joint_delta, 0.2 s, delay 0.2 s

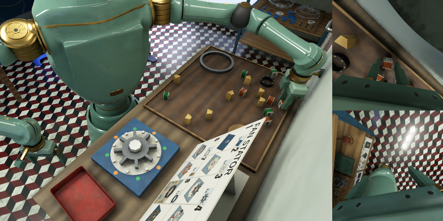R joints 75 83 -122 133 -158 63 -98, 247 -349 664, 0 0 -100, -50 -87 0, 110. L joints 100 61 -93 58 123 -102 81, 563 546 858, 0 0 -100, 80 -60 0, 38. Torso joints 226. Base. Camera 863 -155 1491, -57 33 -75, 48 88 1

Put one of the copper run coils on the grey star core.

L491502501504494513496500 B500500500
